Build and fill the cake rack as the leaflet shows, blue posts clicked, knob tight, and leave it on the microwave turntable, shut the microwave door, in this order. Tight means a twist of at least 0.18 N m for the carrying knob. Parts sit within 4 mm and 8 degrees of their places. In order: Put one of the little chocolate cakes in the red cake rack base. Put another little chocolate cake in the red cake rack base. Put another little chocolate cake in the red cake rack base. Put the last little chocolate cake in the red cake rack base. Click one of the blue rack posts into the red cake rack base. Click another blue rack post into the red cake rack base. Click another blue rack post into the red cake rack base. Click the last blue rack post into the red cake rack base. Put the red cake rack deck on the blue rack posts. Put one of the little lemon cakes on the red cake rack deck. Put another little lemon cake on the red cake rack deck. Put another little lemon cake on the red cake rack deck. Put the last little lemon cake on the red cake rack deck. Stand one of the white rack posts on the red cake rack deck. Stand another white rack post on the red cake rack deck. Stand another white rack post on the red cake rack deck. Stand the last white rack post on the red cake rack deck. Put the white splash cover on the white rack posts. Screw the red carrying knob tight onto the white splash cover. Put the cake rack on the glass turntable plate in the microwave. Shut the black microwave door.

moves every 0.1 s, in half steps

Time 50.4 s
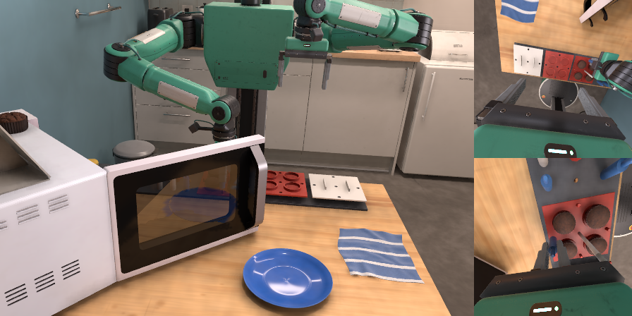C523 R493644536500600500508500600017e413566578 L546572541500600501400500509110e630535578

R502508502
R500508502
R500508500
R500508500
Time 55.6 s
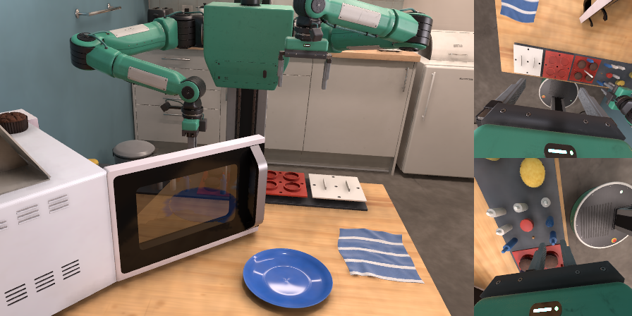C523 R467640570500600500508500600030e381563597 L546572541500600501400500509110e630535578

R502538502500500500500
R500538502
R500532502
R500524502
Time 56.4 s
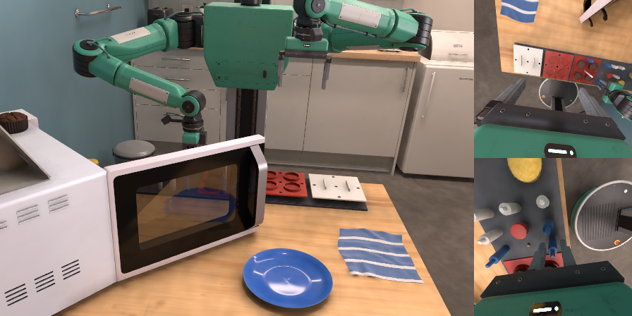C523 R468650570500600500508500600030e383568597 L546572542500600501400500509110e630535578

hold
R500498502
hold
R500496502
R500482502
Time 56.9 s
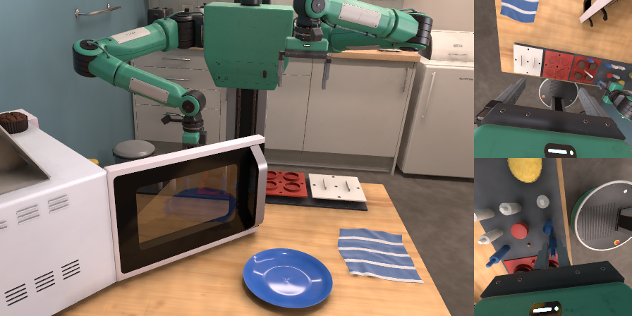C523 R468650570500600500508500600017e383568597 L546572541500600501400500509110e630535578

R504462500
R516438493
R534420489
R557418480e547460458
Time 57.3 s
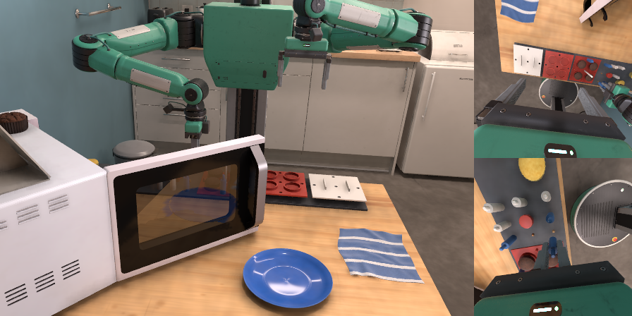C523 R471638569500600500508500600017e384562594 L546572542501600501400500509110e630535578

R573426473e560462450
R581432467
R583436467
R587448467
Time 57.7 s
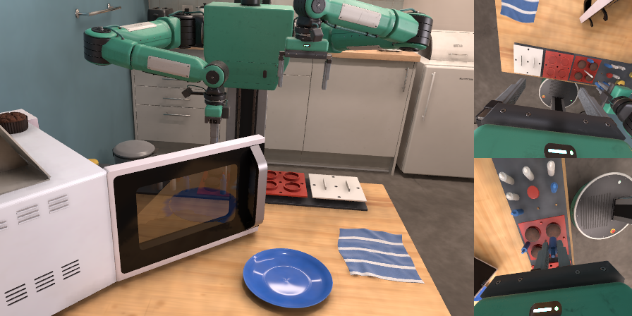C523 R488623562500600501508499600017e398555584 L546572541500600501400500509110e630535578

R589472467
R579518469
R565564474
R549590480
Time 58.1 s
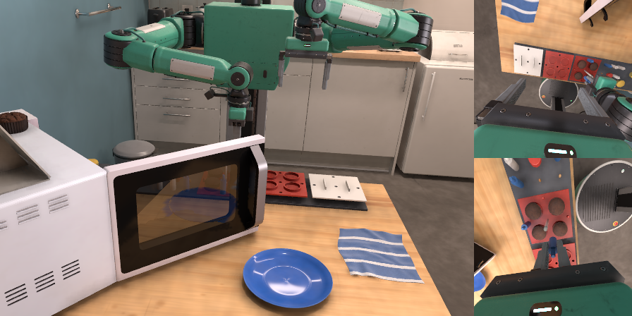C523 R505626555499600501508499600017e415558576 L547572541500600501400500509110e630535578

R538592487
R524574493
R510550498
R500524500
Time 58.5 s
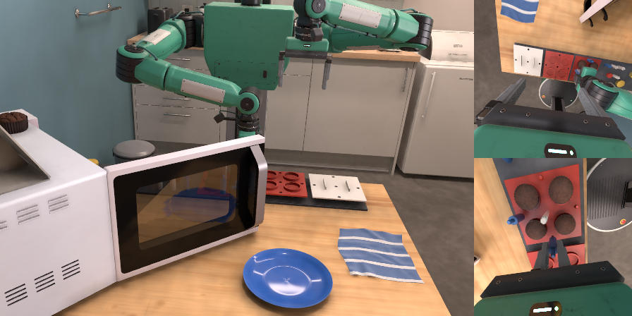C523 R511641552500600501508499600017e423567574 L546572541500600501400500509110e630535578

hold
R498500502
hold
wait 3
R498500502
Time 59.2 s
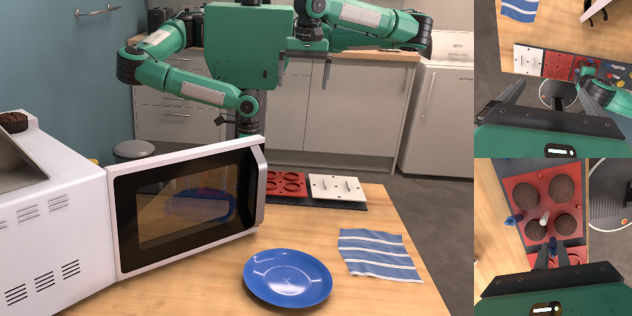C523 R511643552500600500508500600017e423568574 L546572541500600501400500509110e630535578

R502502502
R504506502
R504508502
R504508502
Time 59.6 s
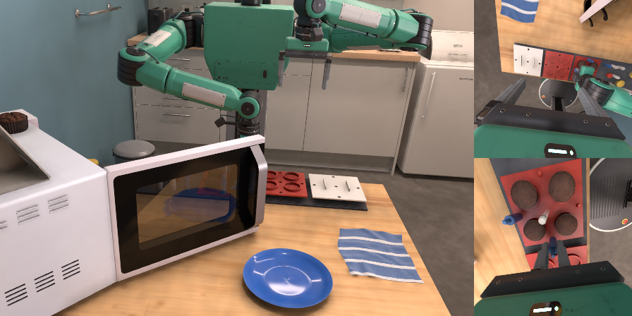C523 R512644552500600500508500600017e424568574 L546572541500600501400500509110e630535578

R502508502
R500508502
R498508500
R498508500
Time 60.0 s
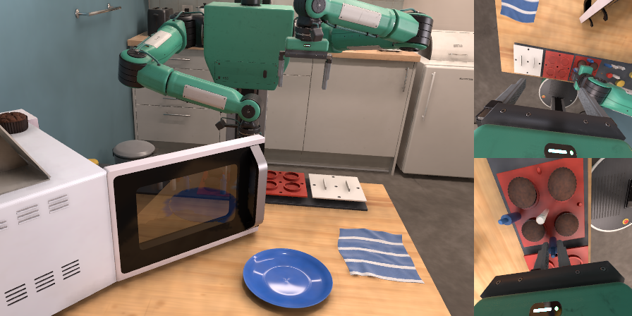C523 R512646552500600500508500600017e424570574 L546572541500600501400500509110e630535578

R498508502
R498510502
R500510502
R498508502
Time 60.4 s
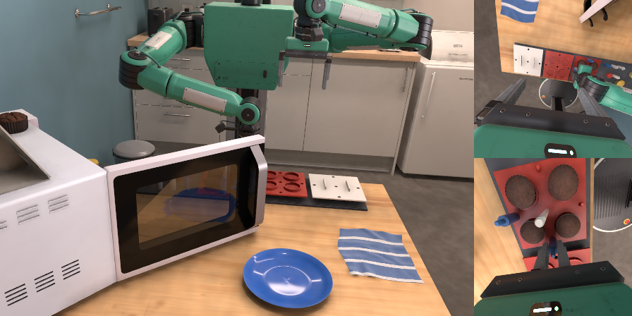C523 R512648552500600500508500600017e425571575 L546572542500600501400500509110e630535578

R498510502
R498514502e504504500
R498518502
R498522502
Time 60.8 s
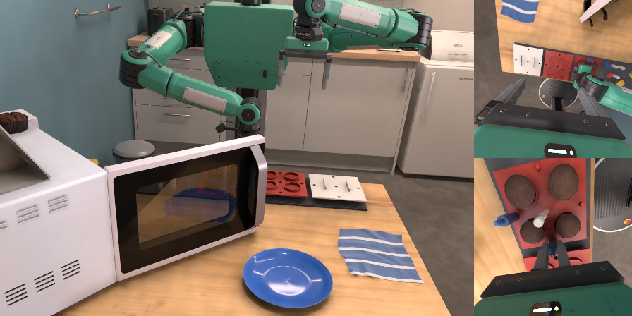C523 R512649552500600500508500600017e425570574 L546572542500600501400500509110e630535578

R498500500
hold
hold
hold
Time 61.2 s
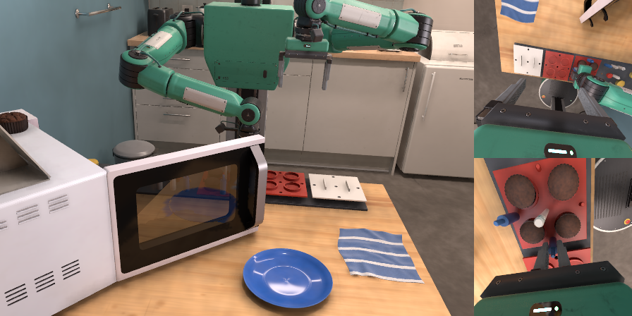C523 R512649552500600500508500600017e425570574 L546572541500600501400500509110e630535578

hold
hold
R498498502
R498496504502500500500
R498492504
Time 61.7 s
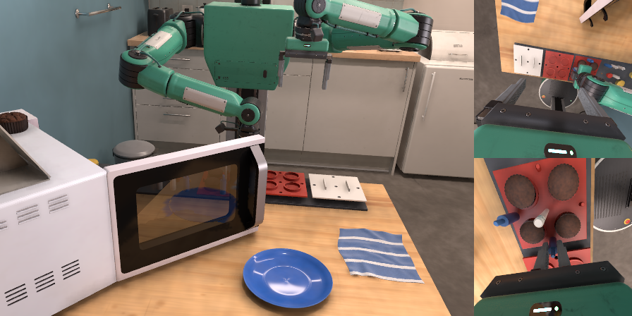C523 R512648552500600500508500600017e425570574 L546572541500600501400500509110e630535578

R498490504502500502500
R498492502
hold
hold
R498500502
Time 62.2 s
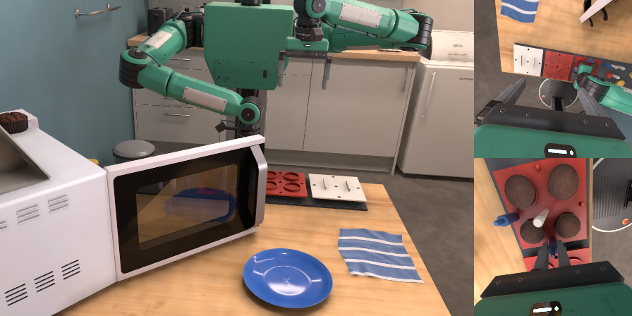C523 R512648552500600501508499600017e425570574 L546572541500600501400500509110e630535578

R498502502500500500510
hold
hold
hold
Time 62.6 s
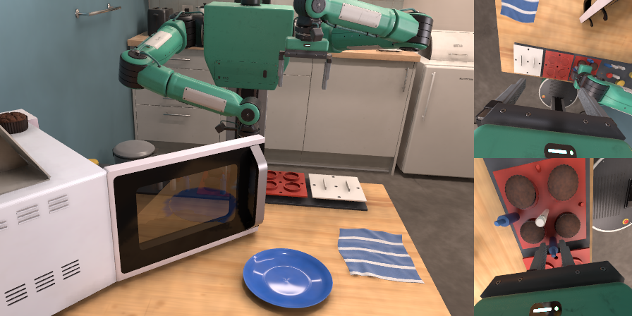C523 R512648552500600501508499600027e425570574 L546572542500600501400500509110e630535578

R498498502
R498486502
R498468502
R496442500500500500503
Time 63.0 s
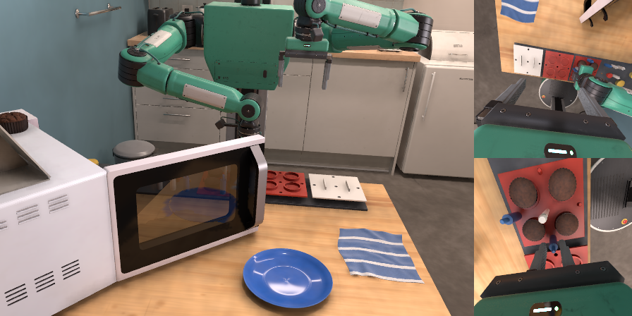C523 R512644552500600501508499600027e424569574 L546572541500600501400500509110e630535578

R490422500
R474414497
R456420492
R431442486
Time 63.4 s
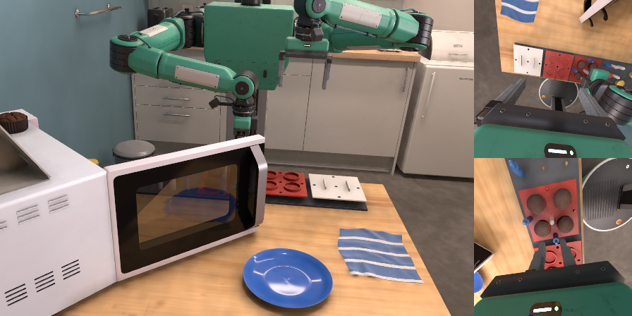C523 R505627550500600501508499600030e418559575 L546572542500600501400500509110e630535578

R415468481
R407492481500500500500
R405508479
R407524479498500500500
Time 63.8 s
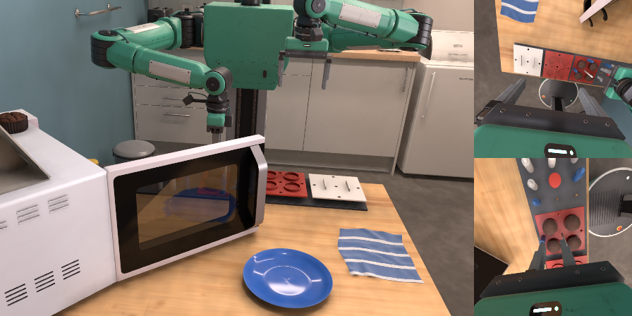C523 R485626546500600501508499600030e403557581 L546572541500600501400500509110e630535578

R411532481
R415538483e449508532
R423538483e459508527
R444528488e471510521
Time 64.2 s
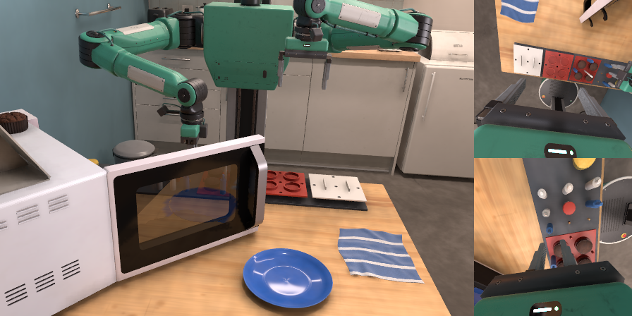C523 R468634542500600500508500600030e391559589 L546572542500600501400500509110e630535578

R464518493
R484506497
hold
R500498502
hold
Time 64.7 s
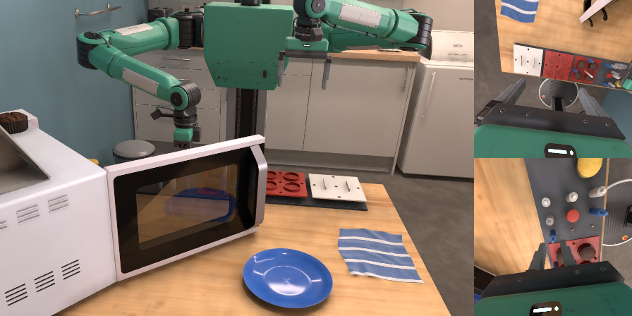C523 R465636541500600500508500600030e389560590 L546572541500600501400500509110e630535578

hold
R500508502
R500520502
R500530502
R500534502
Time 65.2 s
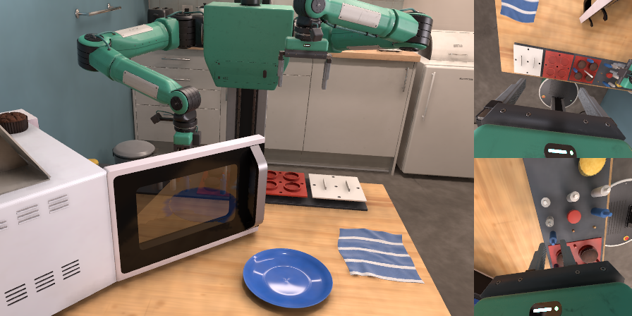C523 R465640541500600500508500600030e389562590 L546572541500600501400500509110e630535578

R502538502
R502538502498502500500
R500532502
R500522502
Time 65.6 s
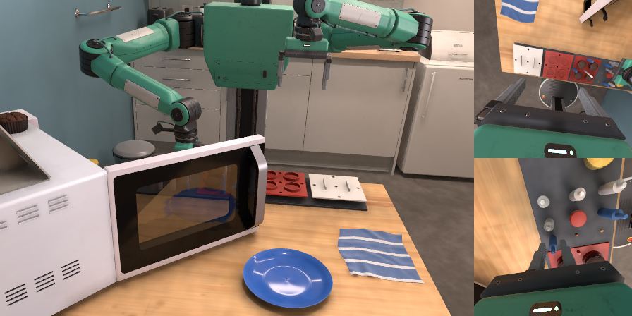C523 R465648541500600500509500600030e390567590 L546572541500600501400500509110e630535578

R500512502
hold
hold
R500498502500500500470
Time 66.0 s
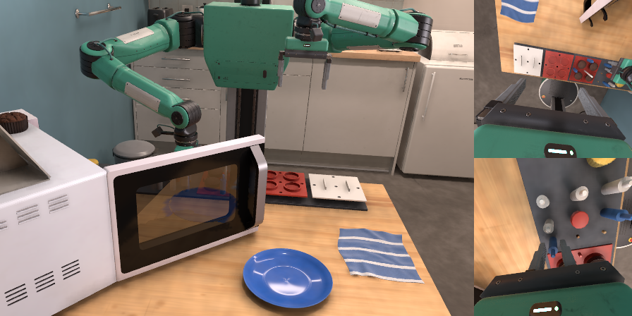C523 R465650541500600500509500600030e390567590 L546572541500600501400500509110e630535578

hold
hold
hold
R500496502
R500484500
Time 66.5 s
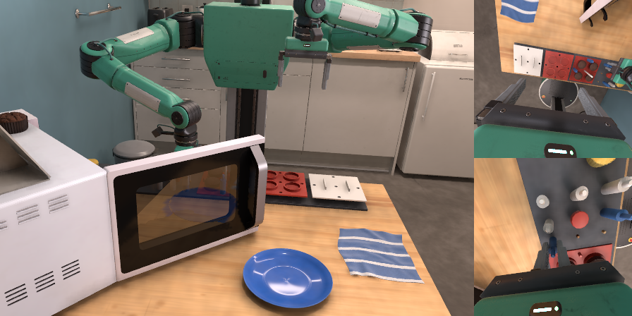C523 R465650541500600500509500600017e390567590 L546572541500600501400500509110e630535578

R502470504
R513456518
R523452533
R538472551
